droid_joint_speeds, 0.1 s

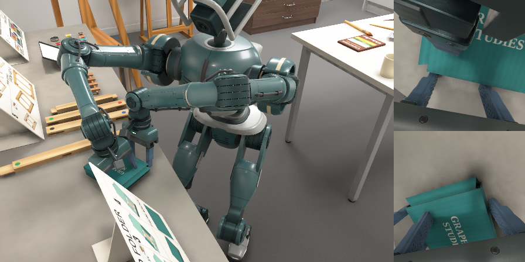R joints 112 27 -118 89 -57 79 -23, 459 -118 31, -21 7 -97, 94 -27 -22, 89. L joints 113 -9 -108 93 -76 71 -92, 360 -117 18, 15 2 -99, -16 -99 -4, 65. Torso joints 254. Base. Camera 1035 414 761, -72 -35 -60, -44 90 0

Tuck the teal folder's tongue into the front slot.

[0.01, -0.01, 0.02, -0.06, 0.02, 0.06, -0.04, 0.09, -0.08, 0.04, 0.11, -0.07, 0.24, 0.14, -0.18, 0.41, 0.001, 0.000, 0.000, 0.00]
